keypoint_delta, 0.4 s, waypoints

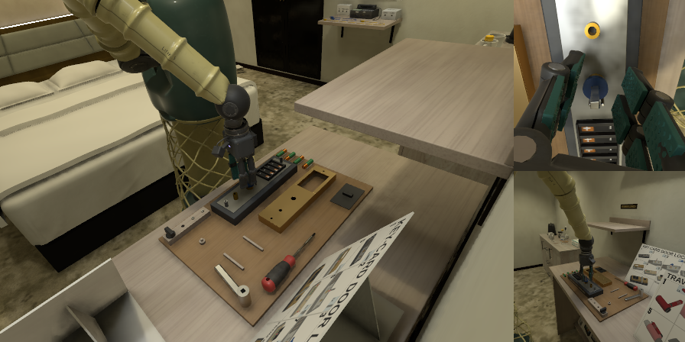R -86 526 666, 0 100 0, -50 0 87, 40. Base. Camera 620, -6 61 79, 100 9 0

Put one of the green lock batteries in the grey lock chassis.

R526463545528499490464502489 B500500500
